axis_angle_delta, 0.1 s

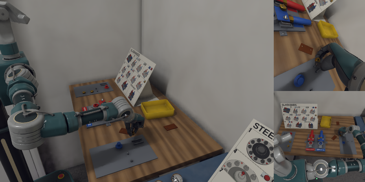R 438 -462 927, -1 -1 -100, 89 45 -1, 12, tips 15 32 124, 24 59 125, 6 60 125, -9 40 60, -21 39 54. Base. Camera 51 -1087 1530, 49 74 -46, 83 -56 -1

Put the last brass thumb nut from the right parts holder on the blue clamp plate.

position: -0.1 1.8 1.5; rotation: 0.03 0.02 1.00 19.0; gripper: 0.0; thumb: 0.2 1.5 -0.5; index: -0.2 -0.8 -0.3; middle: 0.0 -0.6 -0.3; ring: 0.0 0.0 -0.2; little: 0.0 0.0 -0.1
base: 0.0 0.0 0.0
